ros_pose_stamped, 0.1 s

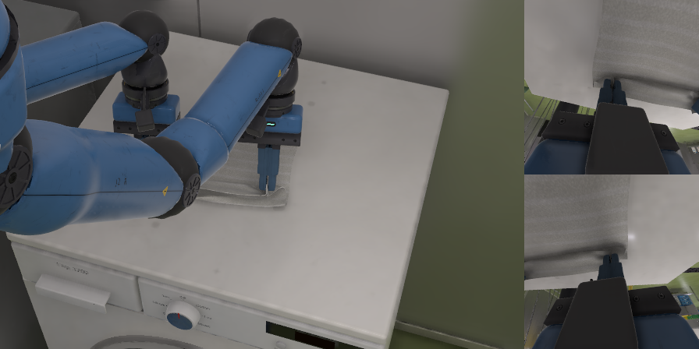R 567 -312 887, -33 -7 -94, 22 -97 0, 3. L 533 -126 887, -27 -6 -96, 23 -97 0, 6. Camera -246 -562 1820, 65 21 -73, 31 -95 1
right_pose: {position: {x: 0.5675, y: -0.3123, z: 0.8868}, orientation: {x: 0.979, y: 0.111, z: -0.170, w: 0.018}}
right_gripper: {position: 0.0026}
left_pose: {position: {x: 0.5326, y: -0.1261, z: 0.8865}, orientation: {x: 0.984, y: 0.113, z: -0.137, w: 0.016}}
left_gripper: {position: 0.0062}

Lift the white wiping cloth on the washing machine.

right_pose: {position: {x: 0.5720, y: -0.3108, z: 0.8868}, orientation: {x: 0.977, y: 0.111, z: -0.179, w: 0.020}}
right_gripper: {position: 0.0051}
left_pose: {position: {x: 0.5363, y: -0.1255, z: 0.8871}, orientation: {x: 0.984, y: 0.113, z: -0.136, w: 0.016}}
left_gripper: {position: 0.0048}
